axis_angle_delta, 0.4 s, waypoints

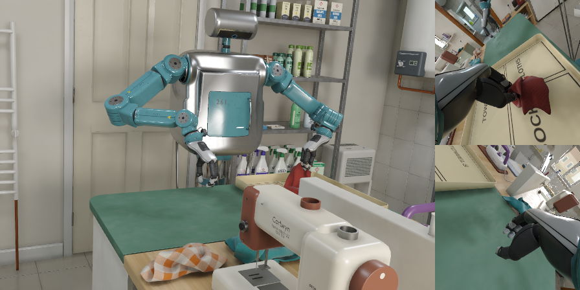R 464 -249 957, 0 0 -100, 96 29 0, 36, tips 15 22 124, 21 72 126, 4 72 126. L 399 228 964, 0 0 -100, -31 95 0, 0, tips 20 -40 124, 24 -56 125, 7 -47 124. Base. Camera 1827 -894 1417, -87 44 -21, 43 90 7

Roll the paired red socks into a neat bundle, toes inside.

right position: 0.0 0.0 0.0; gripper: 3.5; thumb: 0.0 0.0 0.0; index: 0.0 0.1 0.0; middle: 0.0 0.0 0.0
left position: 0.8 -3.3 1.8; rotation: -0.18 -0.14 -0.97 2.2; thumb: -0.1 -2.8 -1.5; index: -0.5 2.0 -0.9; middle: -0.2 0.9 -0.5
base: 0.0 0.0 0.0
